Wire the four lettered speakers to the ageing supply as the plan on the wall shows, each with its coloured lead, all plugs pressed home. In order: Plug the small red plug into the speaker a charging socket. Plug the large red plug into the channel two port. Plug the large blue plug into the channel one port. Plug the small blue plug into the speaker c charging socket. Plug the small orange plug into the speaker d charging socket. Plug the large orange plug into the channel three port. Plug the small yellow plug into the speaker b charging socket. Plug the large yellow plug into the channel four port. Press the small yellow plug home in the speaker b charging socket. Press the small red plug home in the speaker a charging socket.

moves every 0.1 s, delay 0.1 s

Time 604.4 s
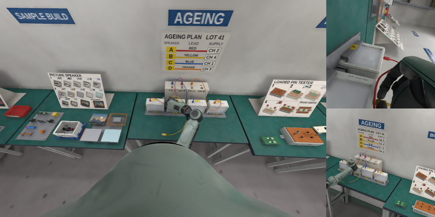C555 R515667388493542591401487499000t519543629i526567633m509554575r486552567e508663266

R501504500497498501500
R500504500498502500500
R499505500499505500500
R499505500499506500500
R500506500499505500500
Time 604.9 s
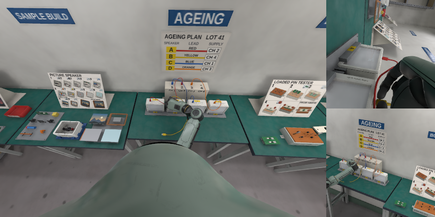C555 R515667388492544589401484499000t519543629i526567634m509554575r486552567e509663267

R500506500500501500500
R501505500500497500500
R501504501499495501500
R501504502499495501500
R501504502500499500500
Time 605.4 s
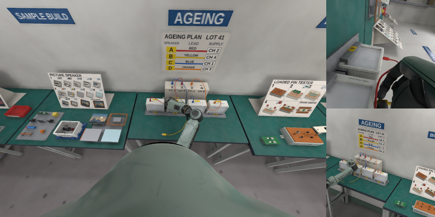C555 R515668388492544589401484499000t518543628i526567634m509554575r486552567e509663267

R500505501500503500500
hold
hold
hold
R501503502499498500500
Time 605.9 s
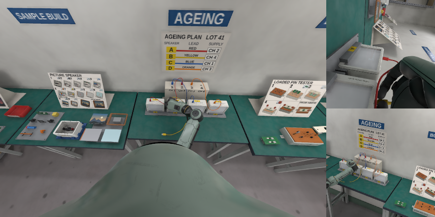C555 R515668388493544590401484500000t518544628i526567634m509554575r486552567e509663267

R502502502499496500500
R503502502500495500500
R503502502500494500500
R503502502499494500500
R503502502500496500500
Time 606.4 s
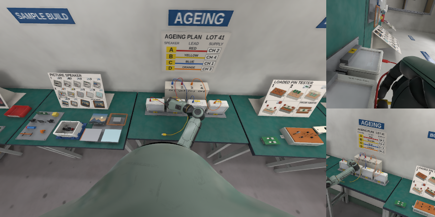C555 R515668388486544589402484492000t519544628i526567634m509554575r486552567e512662270

R502503501500501500500
R501503501499505500500
R501503501499507499500
R501504501500506499500
R501504501500501500500
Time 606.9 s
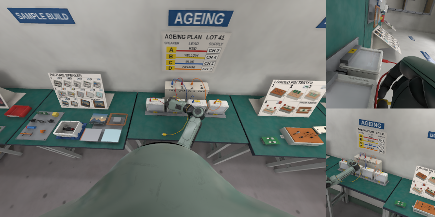C555 R515668388488545589401484494000t519544628i526567634m509554575r486552567e511662270

R502504502500496500500
R503505502500494500500
R503505501500495500500
R502505501499500500500
R501505502499504500500
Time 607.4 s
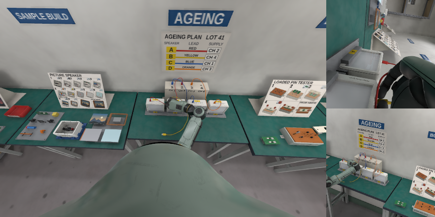C555 R515668388483544588402484489000t519544628i526568634m509554575r486552567e513661272

R501505501499504500500
hold
hold
R501504502500502500500t505511495
R501503501500503500500
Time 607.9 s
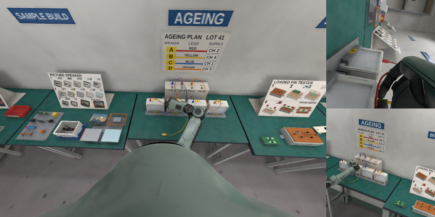C555 R515668388486544589402484493000t519545628i526568634m509554575r486552567e511662270

R501502501500504500500t505510496i502485491
R501502502500504500500
R501503501499500500500i498486491
R502509499499495499500t502509496i492490493
R502505502500493499500t503507498i497494497
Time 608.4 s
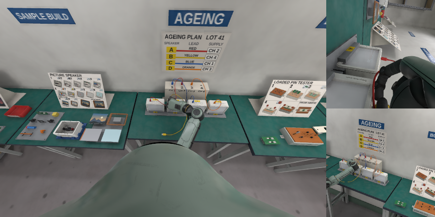C554 R515667389490544589401483497000t522548627i531559629m509554575r486552567e510663269

R501500502500495500500t503506498
R499500500500500500500t503507497i501492495
R500500500500500500500
R500500500
hold
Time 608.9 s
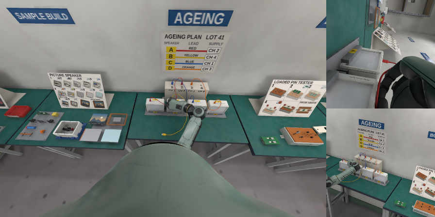C555 R515668388485545588402484491000t520548627i527560630m509554575r486552567e512661271

Rt503507497
hold
hold
hold
hold
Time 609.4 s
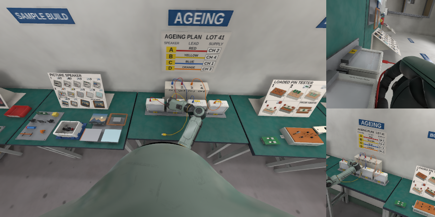C555 R515668388484545588402484490000t520548627i528560630m509554575r486552567e512661272

hold
hold
hold
hold
hold
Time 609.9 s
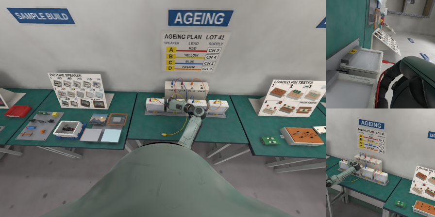C555 R515668388484545588402484490000t520548627i528560630m509554575r486552567e512661272

hold
R500497499
R500493498t502502498i498497497m500499503r500499502
R500489495t502493502i497508500m500498509r500497508
R500487493500501499500t502488502i497516501m499499508r500498508
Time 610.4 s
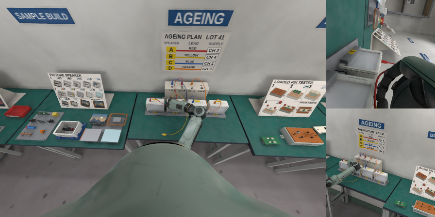C555 R515667388484545588402484490000t520548627i528560630m509554575r486552568e512661271

R500486490499504499500t502488502i498516501m499498509r500499507
R500484487498506498500m500500507r500499506
R501484486497508497500t500497500i499504500m500500505
R501486486496509497500
R501489487496510496500
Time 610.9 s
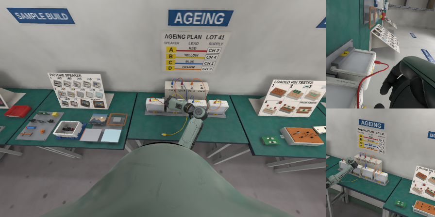C555 R516659382493548588401487499010t522535629i524577630m508552589r486548579e510663266

R501490489496510496500
R500494493498506498500
hold
hold
hold
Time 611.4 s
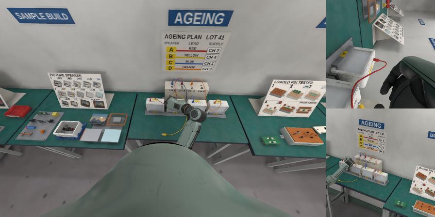C555 R517655377507552585401492513011t522535629i524578630m508552589r486548580e506664262

R499499505495504501500
R497498511491509502500
R496498516488512503500
R496499519486513504500
R495500520485515506500
